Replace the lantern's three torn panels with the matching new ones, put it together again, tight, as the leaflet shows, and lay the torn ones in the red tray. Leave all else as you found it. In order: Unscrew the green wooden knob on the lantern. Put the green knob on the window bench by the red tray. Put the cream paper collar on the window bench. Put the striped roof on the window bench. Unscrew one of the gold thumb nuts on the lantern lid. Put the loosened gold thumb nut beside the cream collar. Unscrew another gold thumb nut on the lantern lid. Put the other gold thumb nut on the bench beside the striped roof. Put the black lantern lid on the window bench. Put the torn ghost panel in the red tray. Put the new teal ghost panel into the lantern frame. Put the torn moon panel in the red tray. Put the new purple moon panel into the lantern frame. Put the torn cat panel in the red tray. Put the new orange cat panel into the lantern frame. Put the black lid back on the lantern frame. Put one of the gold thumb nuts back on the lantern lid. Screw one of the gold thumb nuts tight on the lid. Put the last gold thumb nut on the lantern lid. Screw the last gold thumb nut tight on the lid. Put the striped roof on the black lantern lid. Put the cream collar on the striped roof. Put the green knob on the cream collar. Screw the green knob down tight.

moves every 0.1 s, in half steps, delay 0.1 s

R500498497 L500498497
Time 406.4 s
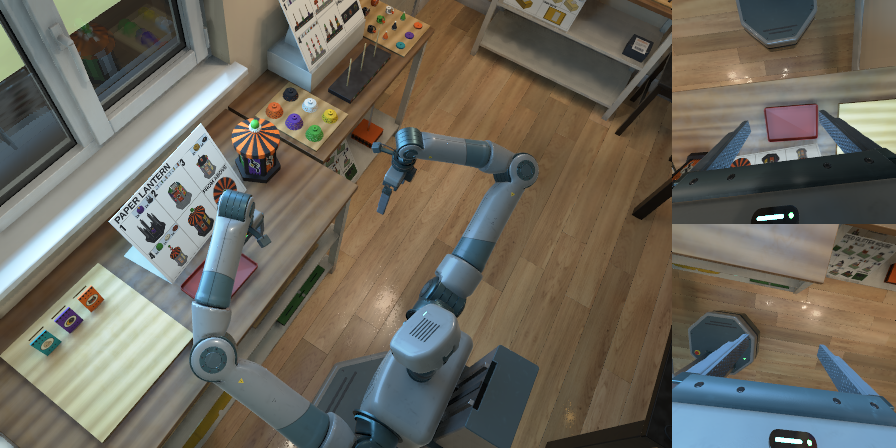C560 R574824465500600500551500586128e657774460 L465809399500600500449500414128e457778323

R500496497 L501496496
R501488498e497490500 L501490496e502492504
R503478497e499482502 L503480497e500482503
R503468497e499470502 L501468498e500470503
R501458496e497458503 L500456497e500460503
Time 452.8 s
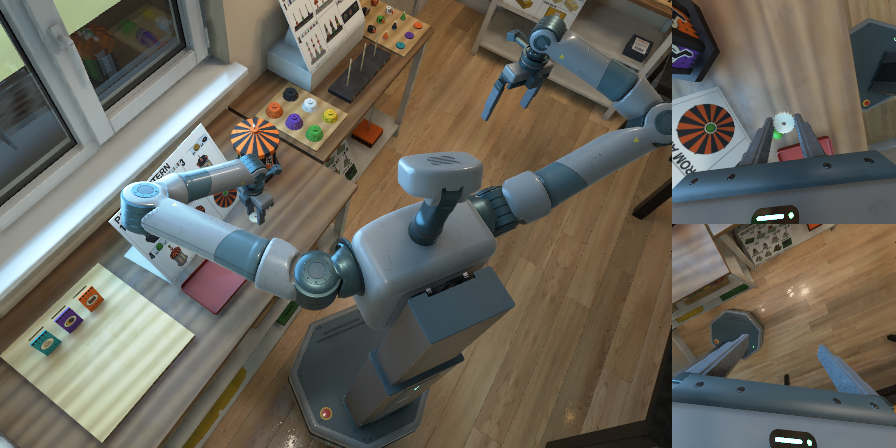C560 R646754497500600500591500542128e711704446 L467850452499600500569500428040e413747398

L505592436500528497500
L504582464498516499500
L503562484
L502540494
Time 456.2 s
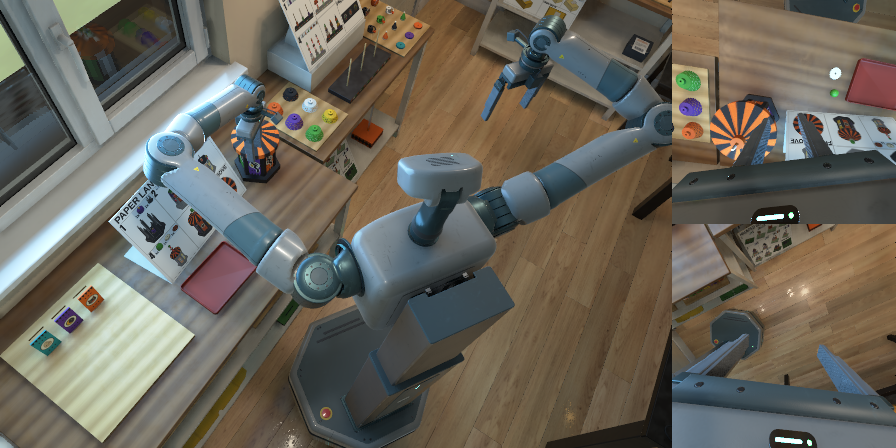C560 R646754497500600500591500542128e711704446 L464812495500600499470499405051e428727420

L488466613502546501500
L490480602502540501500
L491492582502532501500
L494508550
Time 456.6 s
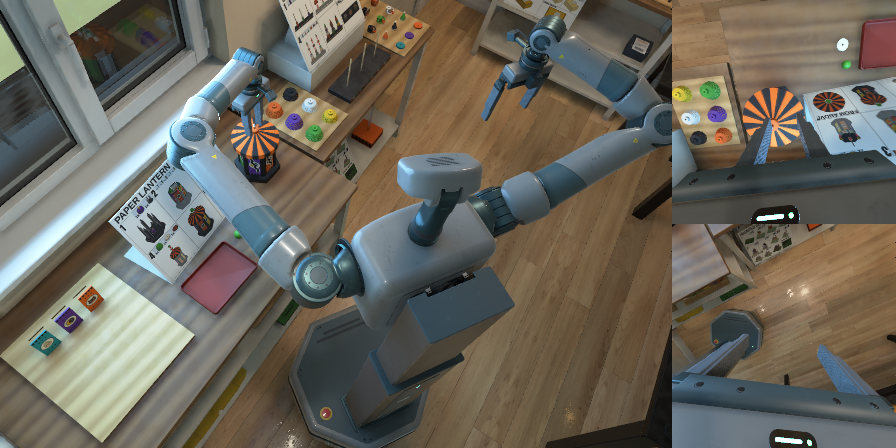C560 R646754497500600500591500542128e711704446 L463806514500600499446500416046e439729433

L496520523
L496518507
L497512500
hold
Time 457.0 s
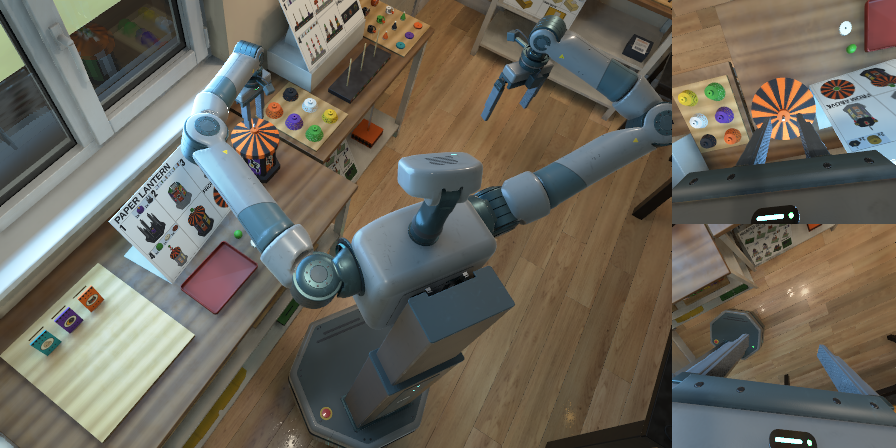C560 R646754497500600500591500542128e711704445 L462808521500600499440500420046e443732438

hold
hold
hold
L498516496
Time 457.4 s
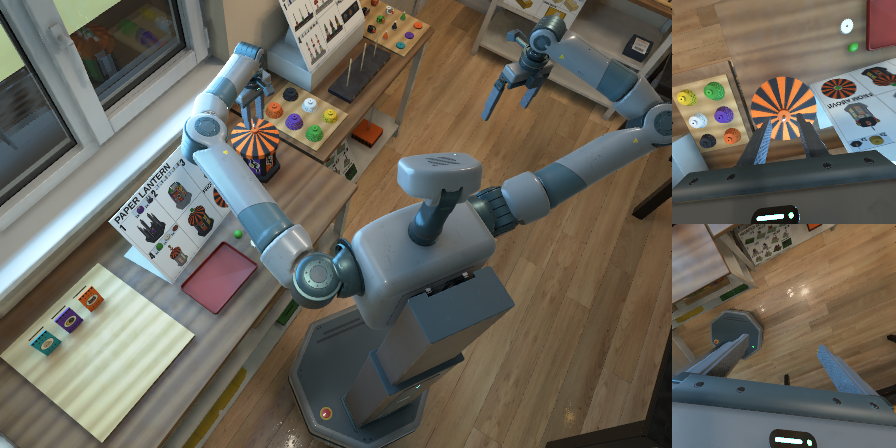C560 R646754497500600500591500542128e711704445 L462809521500600500440500420046e444732438

L498536496
L498550496
L498550499e506524508
L498540499
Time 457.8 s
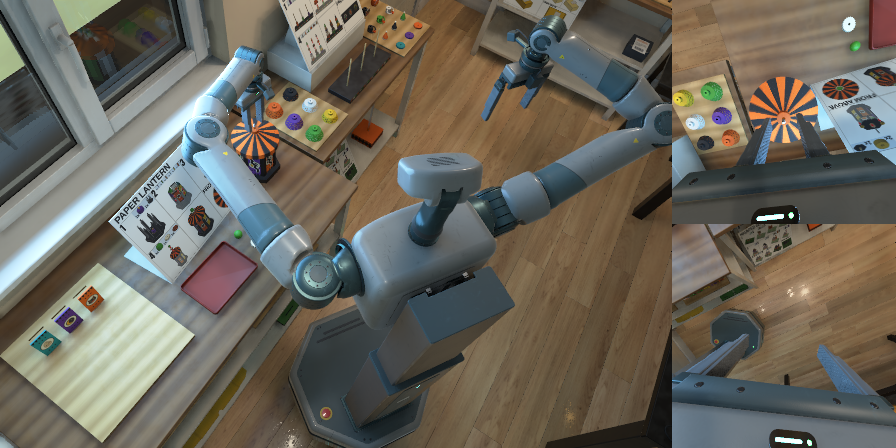C560 R646754497500600500591500542128e711704445 L462813521500600500440500420046e443735438

L500528497
L500514497
hold
hold
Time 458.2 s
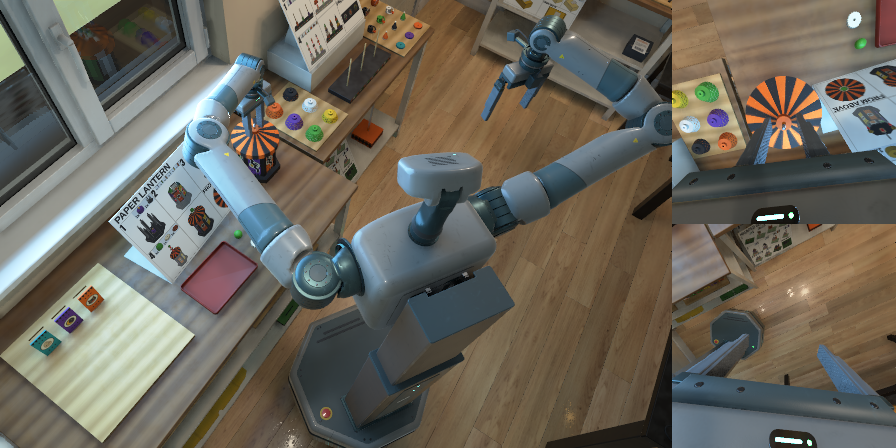C560 R646754497500600500591500542128e711704445 L462819521500600500440500420046e444737439

L498498496502502501460
L498498496502502501460
L498498496500500500472
hold
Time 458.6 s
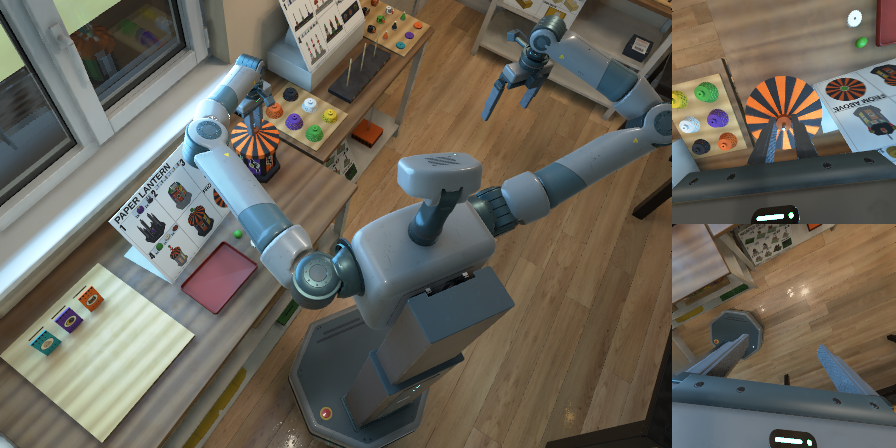C560 R646754497500600500591500542128e711704445 L462819521500600500439500421027e443737439

hold
hold
L500466497
L500432497
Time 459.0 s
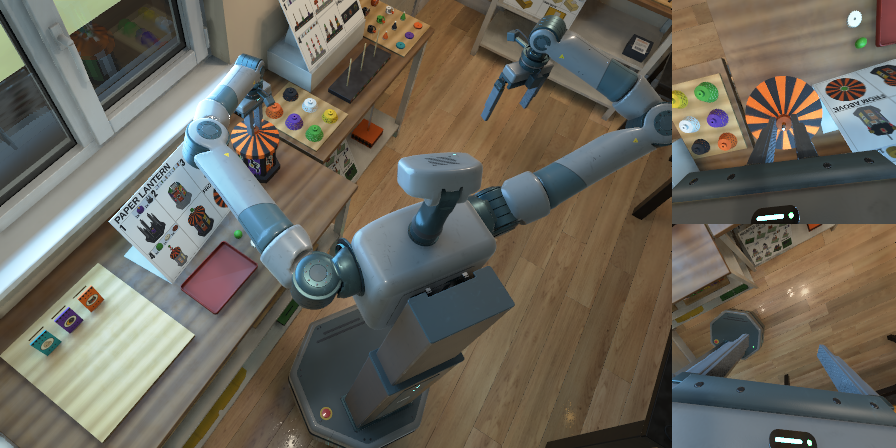C560 R646754497500600500591500542128e711704445 L462819521500600500439500420027e443737439

L498396499
L500384494501502498500
L503384481502506501500
L508396462500514500500
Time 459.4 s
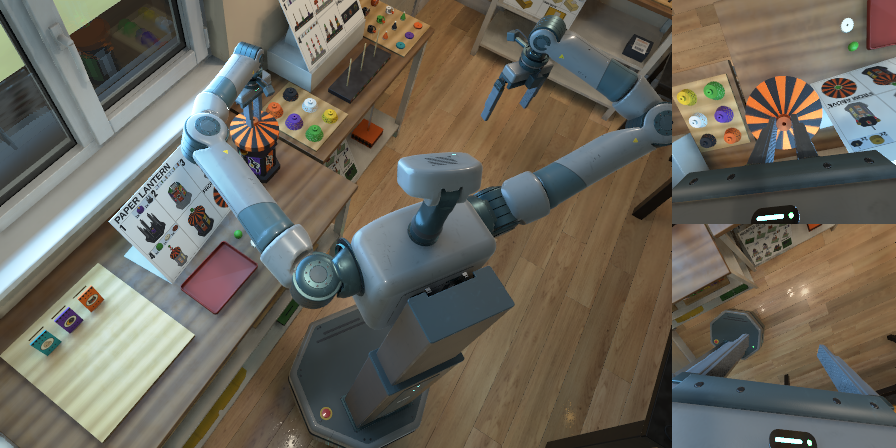C560 R646754497500600500591500542128e711704445 L462806521500600500439500420027e444730438

L517428428500528500500
L525462400500540500500
L529496380498548499500e435484426
L534520374498550499500e438496428
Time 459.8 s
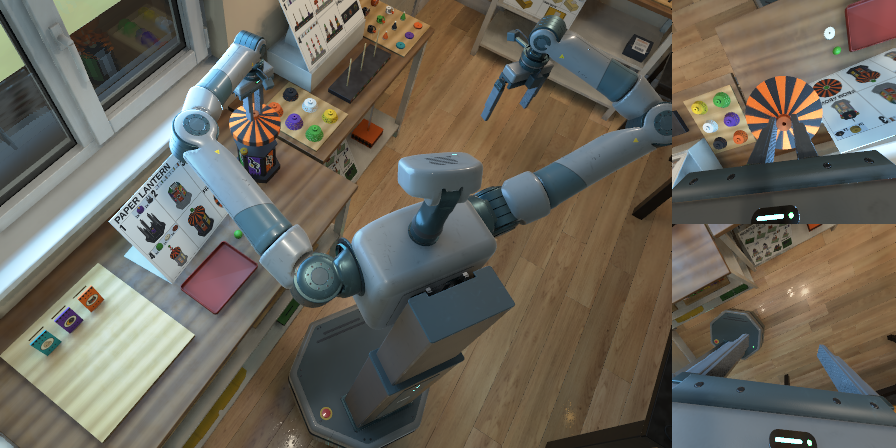C560 R646754497500600500591500542128e711704446 L464793513499600501430500429027e438722430

L533540378498552499500e444510436
L534556387498552499500e450524444
L533570391498552499500e457534452
L530582397497552497500e463542460
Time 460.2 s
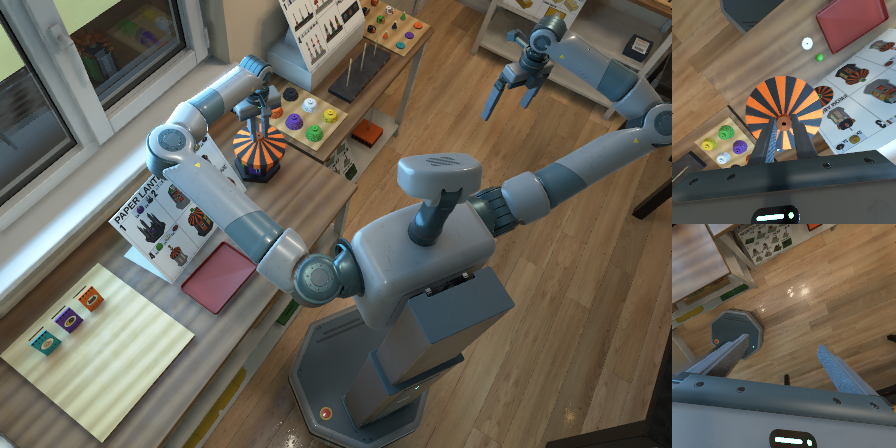C560 R646754497500600500591500542128e711704446 L469798494499600502413500451027e428722419

L524594410498544499500e468548467
L516606429498534499500e476554479
L509616455498522499500
L502622476
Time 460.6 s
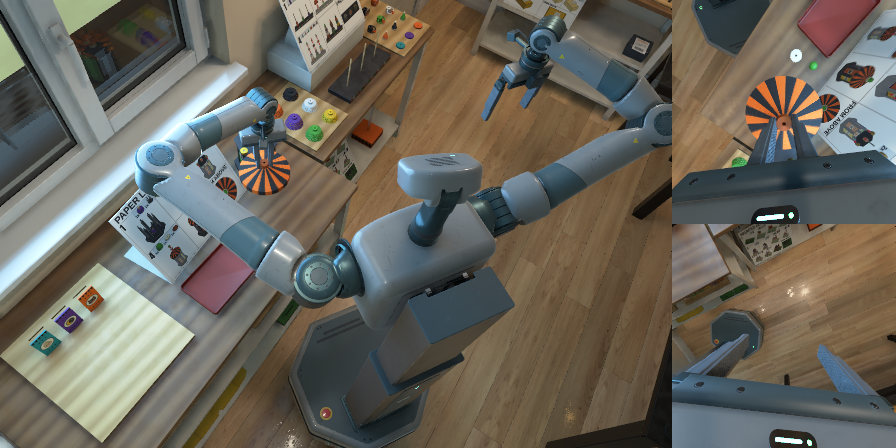C560 R646754497500600500591500542128e711704446 L473813479500600501403500475027e422729413

L499624489
L498624493
L500622494
L498618496e508568515
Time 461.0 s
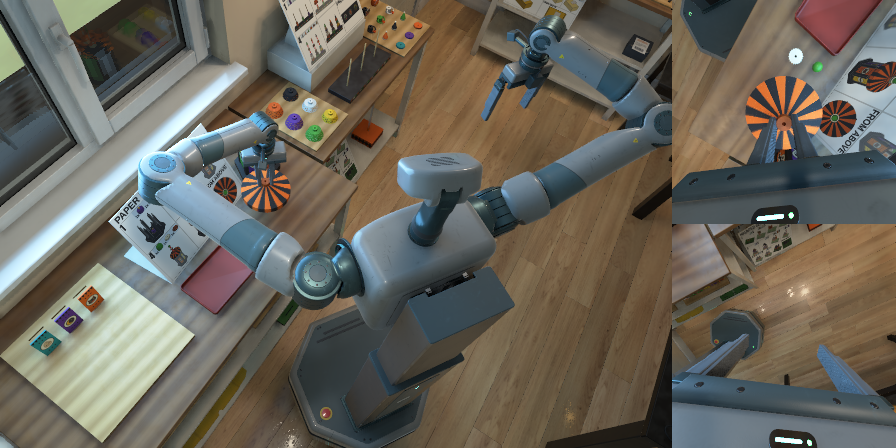C560 R646754497500600500591500542128e711704446 L474833477500600500402500480027e421741414

L500606497e510562513
L501590498e511548515
L501566498e508538509
L500546500
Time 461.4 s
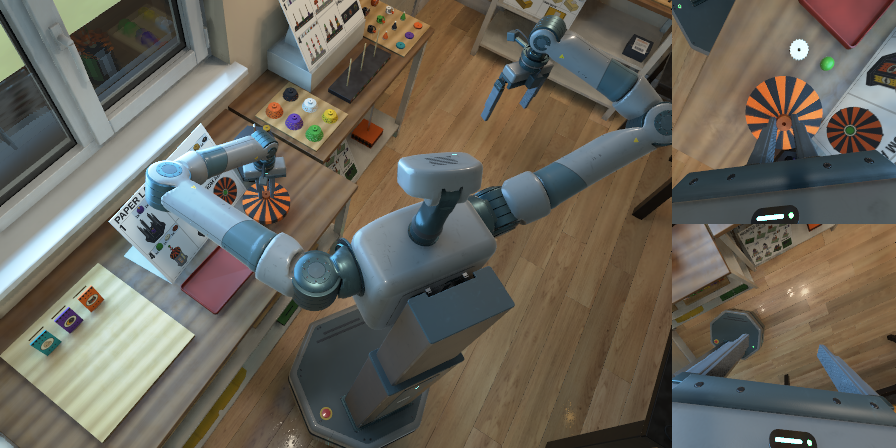C560 R646754497500600500591500542128e711704446 L474851476500600500402500480027e423751416

hold
L498510499
hold
hold
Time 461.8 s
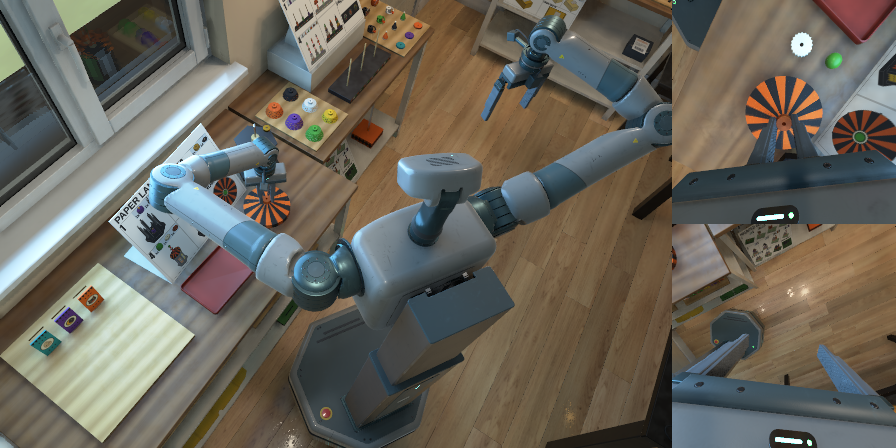C560 R646754497500600500591500542128e711704446 L474857477500600500402500480027e424754417

hold
L500498497500500500515
hold
hold
hold
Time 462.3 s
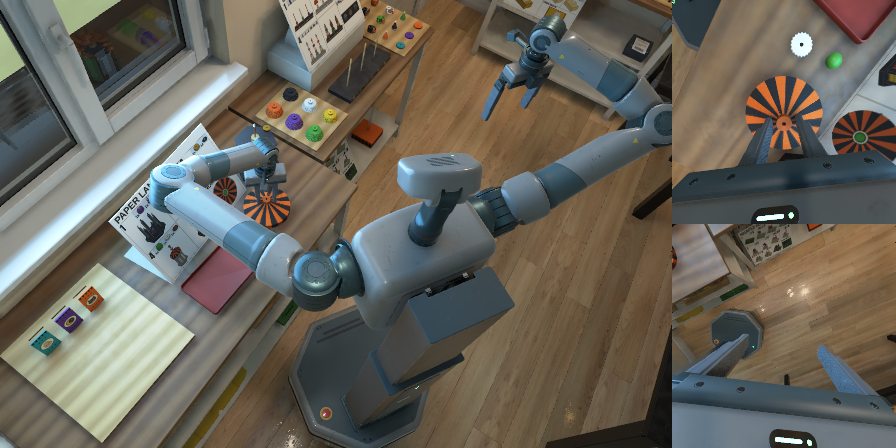C560 R646754497500600500591500542128e711704446 L474857477500600500402500480042e424754417

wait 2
L500466497
L500432497
L500394497
L501372496
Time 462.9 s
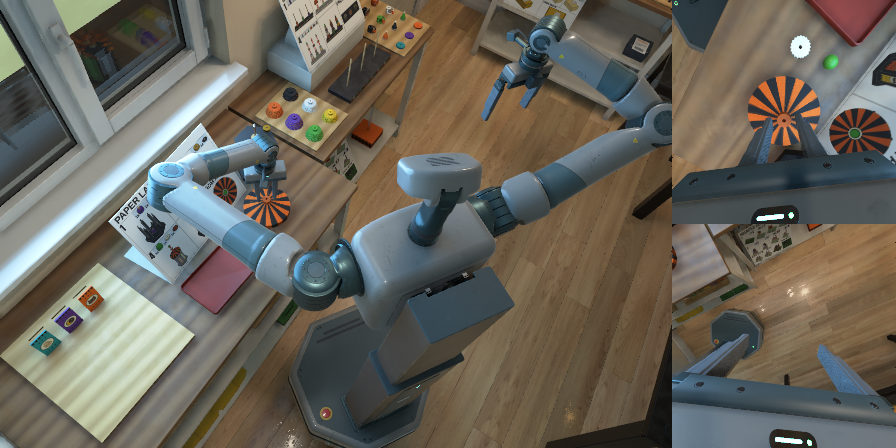C560 R646754497500600500591500542128e711704446 L474851477500600500402500480042e423752417

L503362500e493418486
L502362510
L499378541500498500500
L495396574
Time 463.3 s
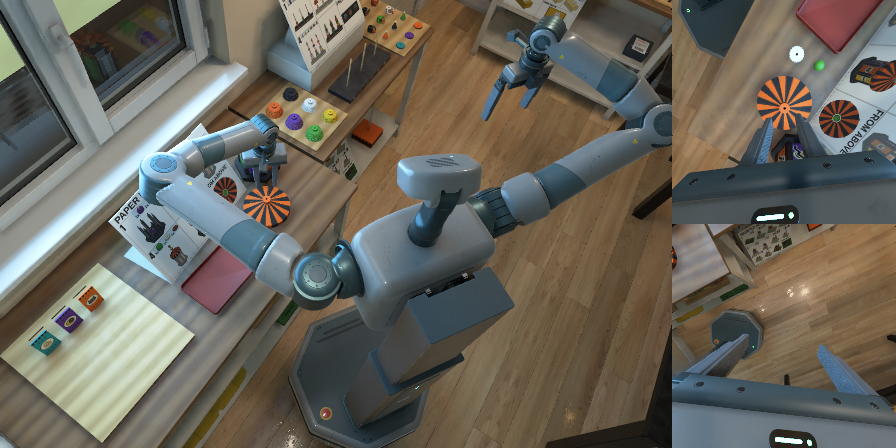C560 R646754497500600500591500542128e711705445 L474829478500600501402500480042e422740414

L493412604500496500500
L491422618500496500500
L490430626500496500500
L487436629500496500503e573478581
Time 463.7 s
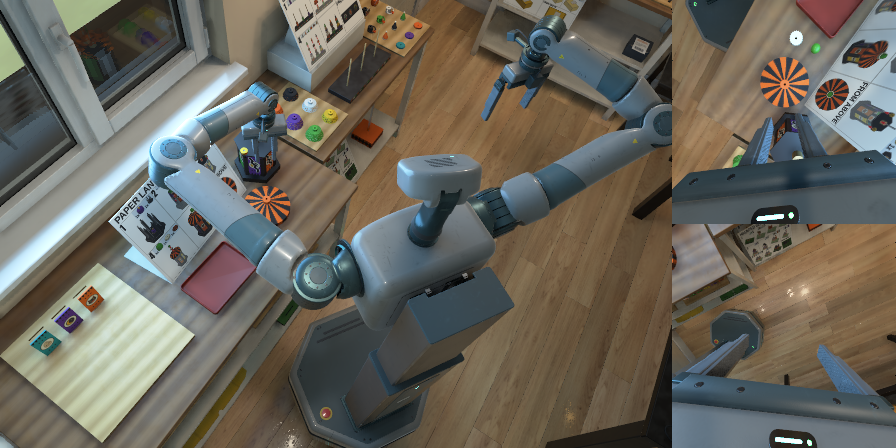C560 R646754497500600500591500542128e711705445 L473815494500600500403500478042e427733421

L486446633502494501500
L488456634502494501495
L489476633
L487492629502496501500
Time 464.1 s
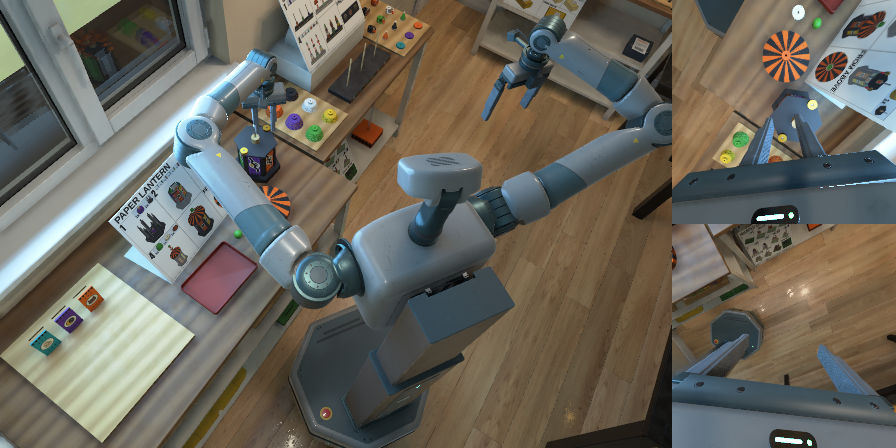C560 R646754497500600500591500542128e711704446 L471807516501600499403500475040e440730435

L490526604
L493560573
L496586539503498503500
L497600516
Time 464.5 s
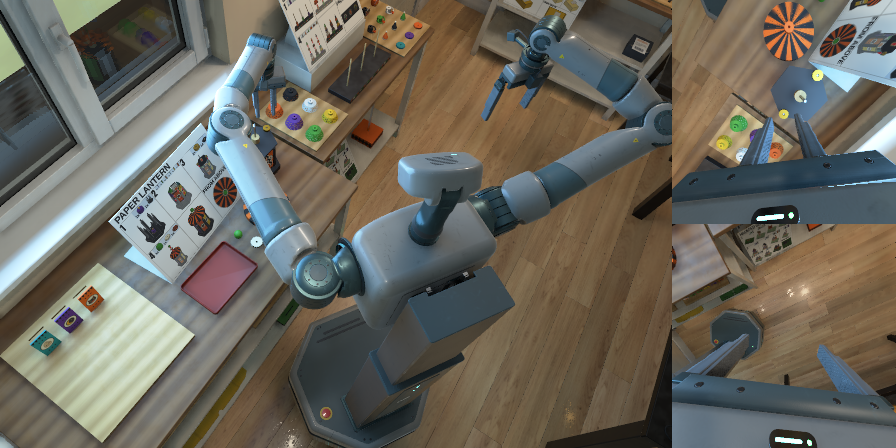C560 R646754498500600500591500542128e711704446 L470811532501600499404501473040e456736448

L497590503
L498572499
L500544497
hold
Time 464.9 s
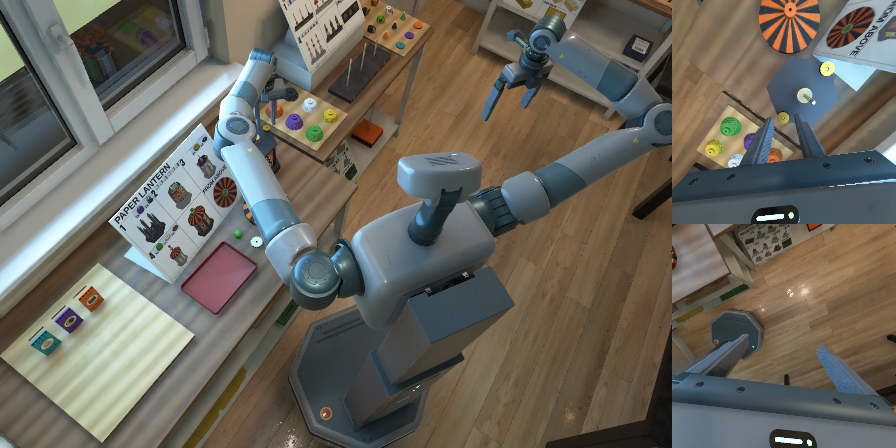C560 R646754497500600500591500542128e711704445 L470825534500600500404500473040e459745450

hold
hold
hold
L500510497
L500522497
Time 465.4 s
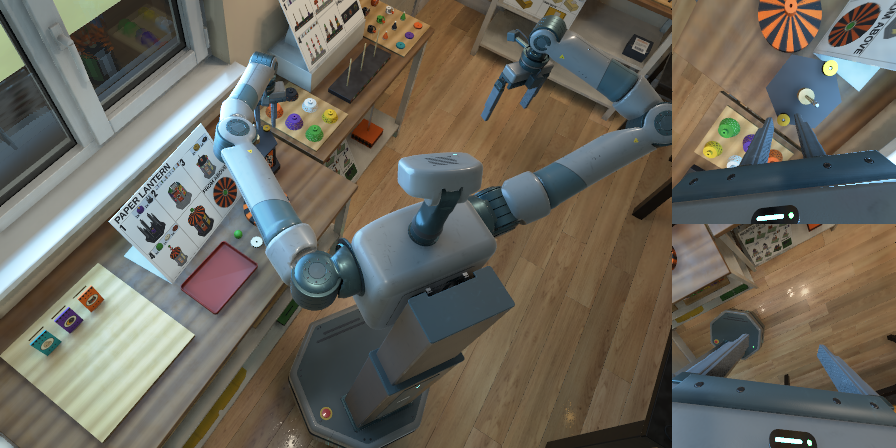C560 R646754497500600500591500542128e711704445 L470827534500600500404500473040e459747450

L500528497
L500524497
L500514497
hold
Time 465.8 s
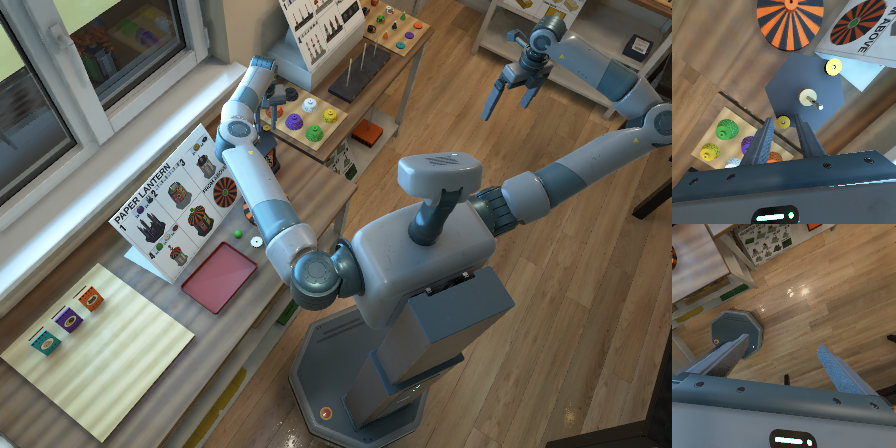C560 R646754497500600500591500542128e711704445 L470831534500600500404500473040e459749450

L500500497
L500498497501500498460
hold
hold
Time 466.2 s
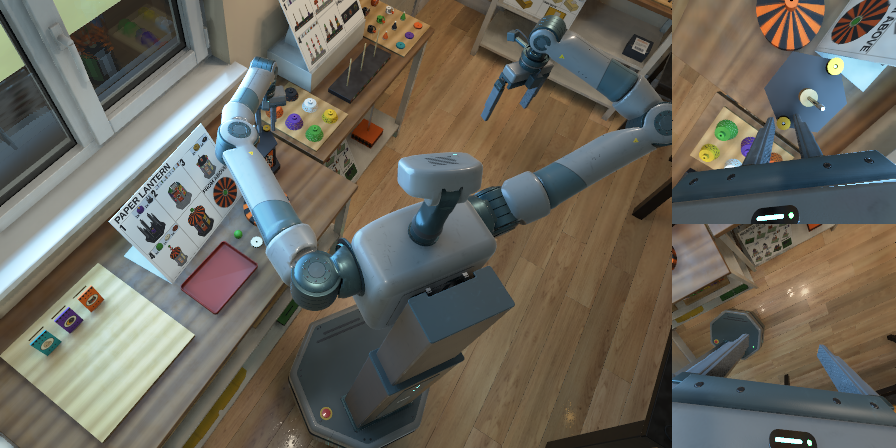C560 R646754497500600500591500542128e711704445 L471832534500600500404500473024e460750450

hold
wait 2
L498498496500456500500
L500498497500412500500
L500498497500376500500
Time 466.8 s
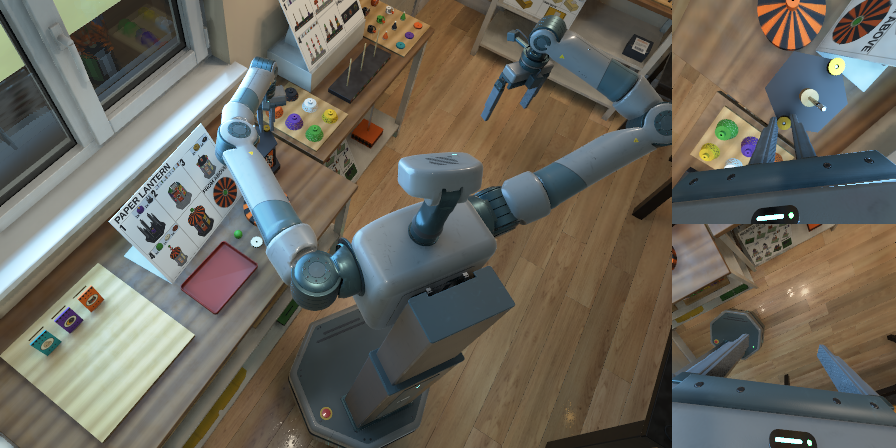C560 R646754497500600500591500542128e711704445 L471832534500600500405500469024e460750450

L500498497500364500500
Re499498502 L500498497500360500500e510492506
L500498497500358500500
L498498496500358500500
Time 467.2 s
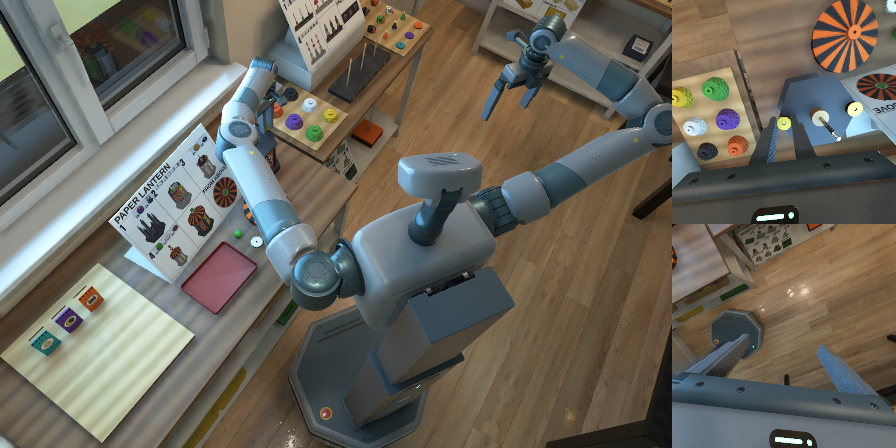C560 R646754497500600500591500542128e711704445 L471832534500600500448500414024e460749450

L498498496500358500500
L498498496500358500500
L498498496500358500500
L498498496500358500500
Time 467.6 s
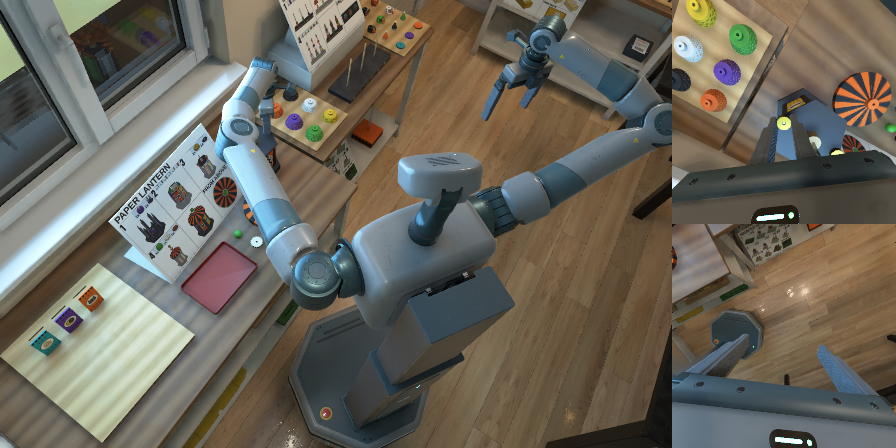C560 R646754497500600500591500542128e711704445 L471832534500600500524500403024e460747451

L498498496500358500500
L498498496500358500500
L498498496500358500500
L498498496500358500500
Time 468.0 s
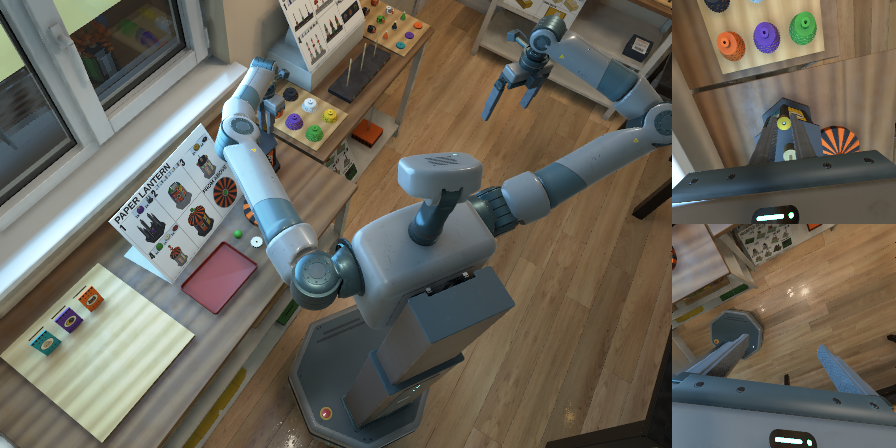C560 R646754497500600500591500542128e711704445 L471832534500600500586500449024e460746451

L498498496500358500500e515494507
L498498496500358500500
L498498496500358500500
L498498496500358500500
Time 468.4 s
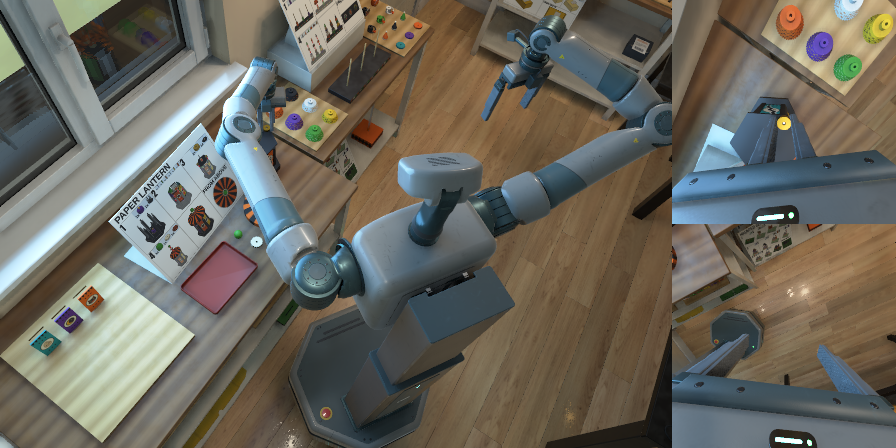C560 R646754497500600500591500542128e711704445 L471832534500600500597500525024e461745451

L498498496500358500500
L498498496500358500500
L498498496500358500500
L498498496500358500500
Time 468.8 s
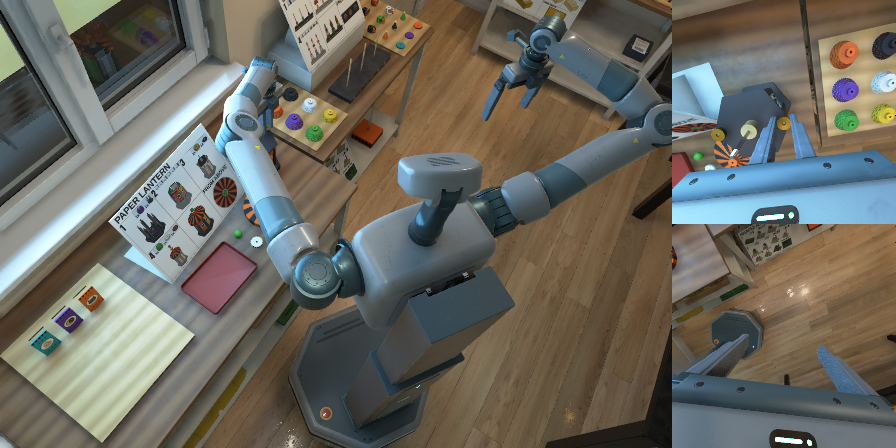C560 R646754497500600500591500542128e711704445 L471832534500600500550500587024e462743451

L498498496500358500500
L498498496500358500500e516490509
L498498496500358500500
L500498497500358500500
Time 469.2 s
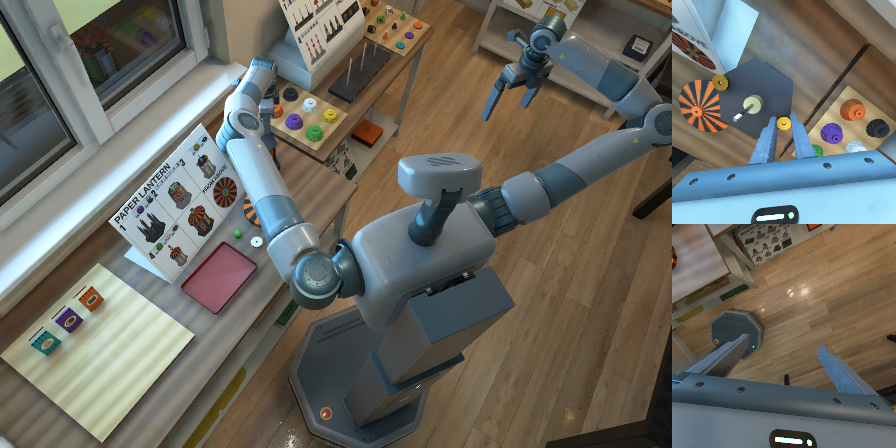C560 R646754497500600500591500542128e711704445 L470832534500600500474500596024e462742452

L500498497500364500500
L500498497500402500500
L500498497500444500500
hold
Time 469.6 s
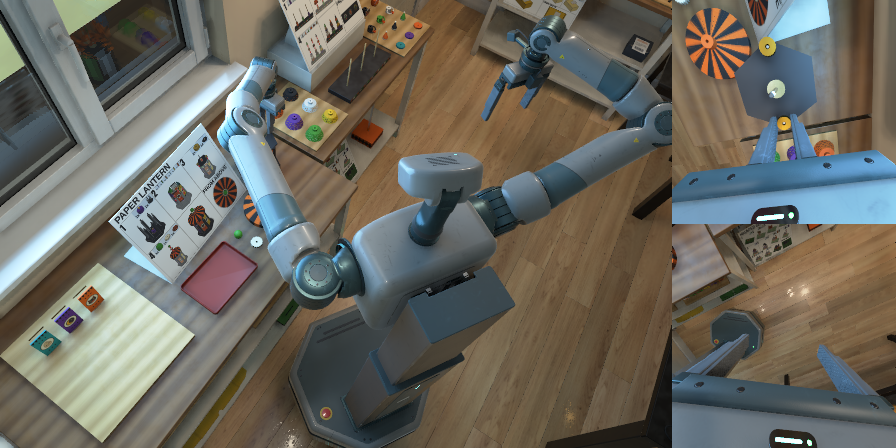C560 R646754497500600500591500542128e711704445 L470832534500600500416500554024e464740452

hold
hold
hold
L500498497500500500515
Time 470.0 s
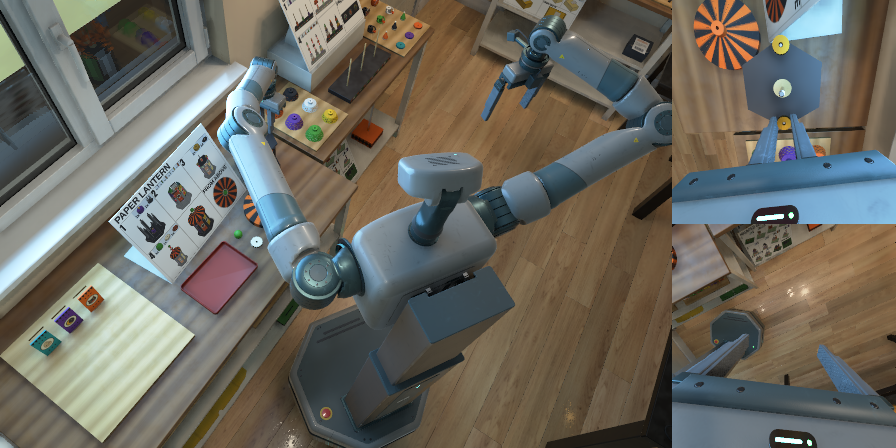C560 R646754497500600500591500542128e711704445 L470832534500600500411500545024e464739452

L500498497500500500511
hold
hold
L498498496500526500500
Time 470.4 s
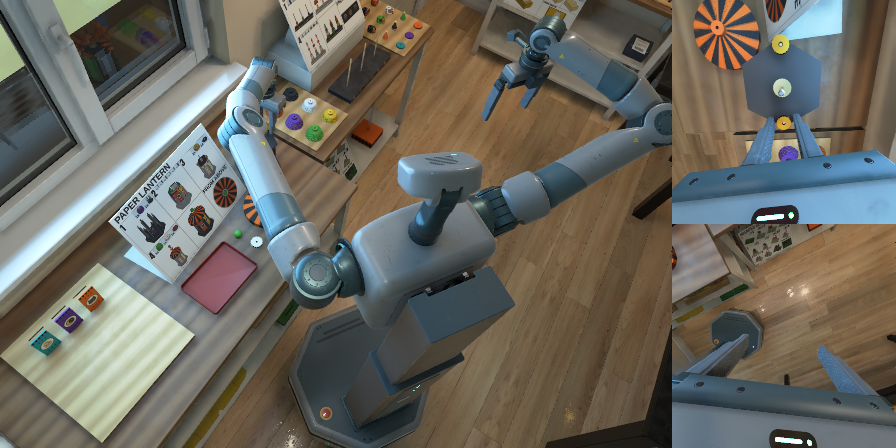C560 R646754497500600500591500542128e711704445 L471832534500600500411500545035e464739452

L498498496500570500500
L498498496500610500500
L500498497500634500500
L500498497500644500500
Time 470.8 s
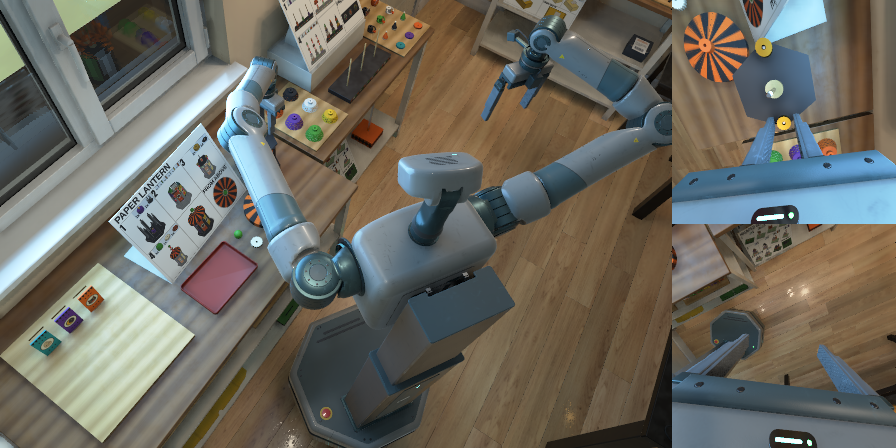C560 R646754497500600500591500542128e711704445 L470832534500600500428500569035e464740452

L500500497500646500500
L498498496501648498500
L498498496501648498500
L498498496500648500500
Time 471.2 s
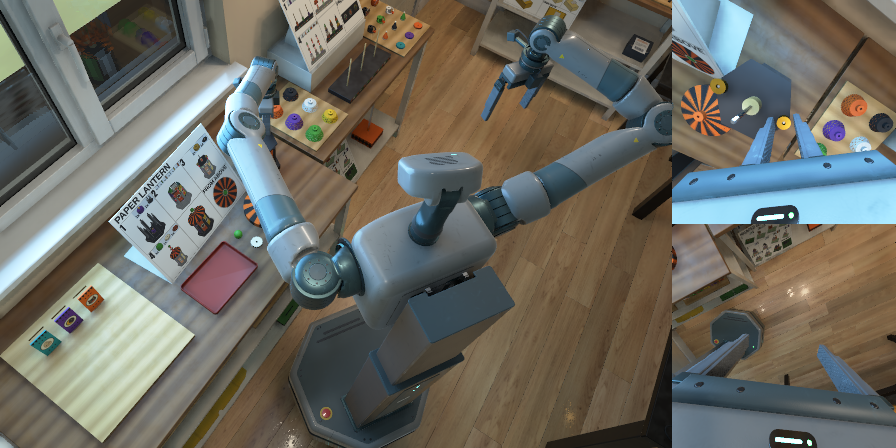C560 R646754497500600500591500542128e711704445 L471832534500600499500501600035e463742452

L500500497500648500500
L500500497500648500500
L500498497500648500500
L500498497500648500500
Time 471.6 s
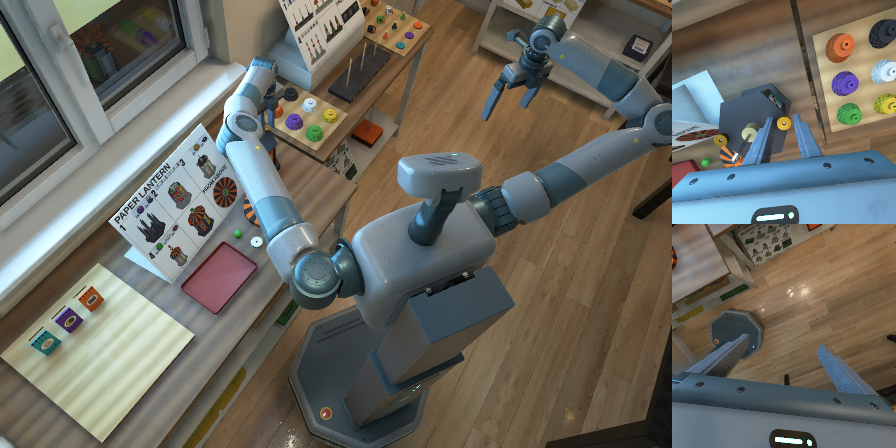C560 R646754497500600500591500542128e711704445 L471832534500600499573501568035e462745452

L500498497500650500500
L500498497501650498500
Re499498502 L498498496501648498500e503508503
L498498496501648498500
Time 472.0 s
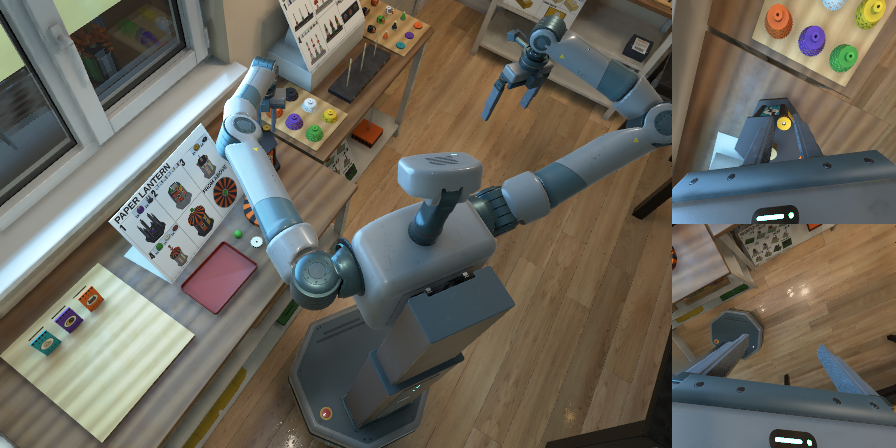C560 R646754497500600500591500542128e711704445 L471832534499600499600501492035e461746451

L498496496500648500500
L500496497500648500500
L500498497500648500500
L498498496500648500500
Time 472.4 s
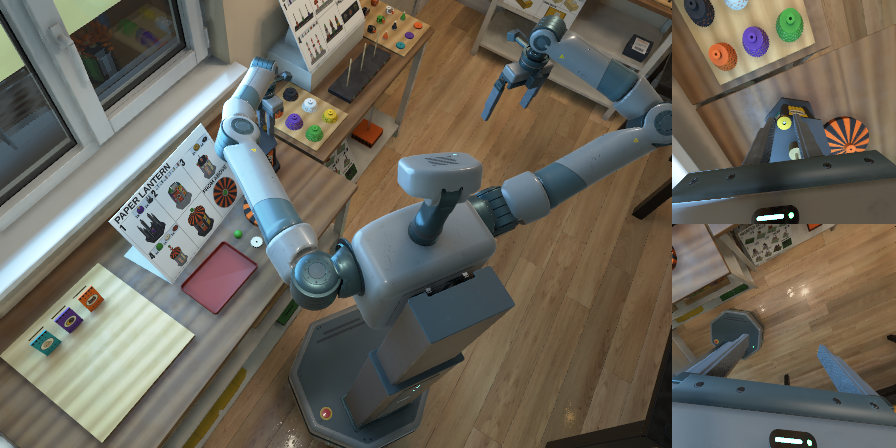C560 R646754497500600500591500542128e711704445 L471832534499600500561500421035e460747451

L498498496500648500500
L500498494500648500500
L501498496500648500500
L500498497500624500500
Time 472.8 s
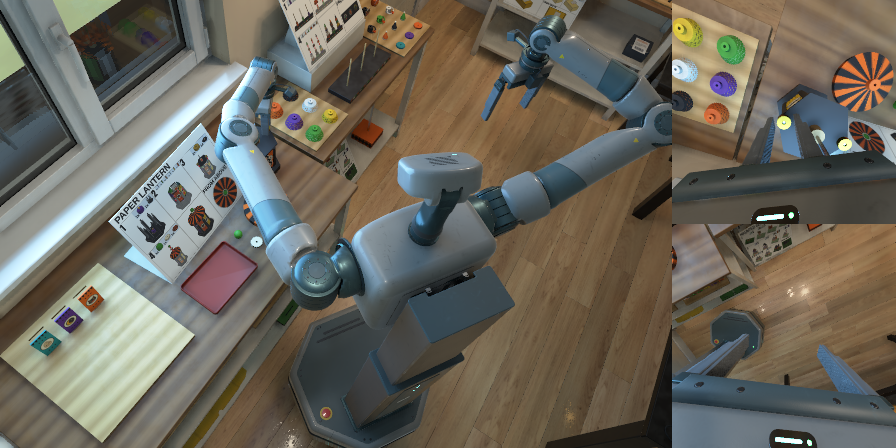C560 R646754497500600500591500542128e711704445 L470832534500600500484500401035e460748450

L500498497500580500500
hold
L498498496500514500500
hold
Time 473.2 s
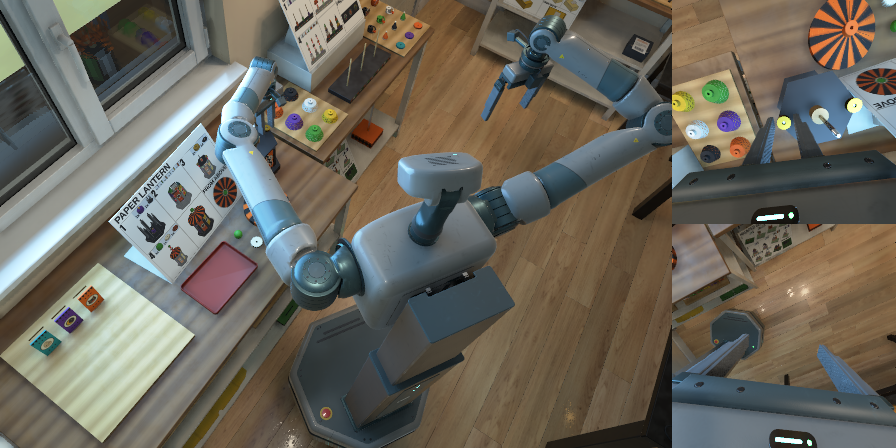C560 R646754497500600500591500542128e711704445 L470832534500600501435500424035e460749450

hold
L500498497500500500465
hold
hold
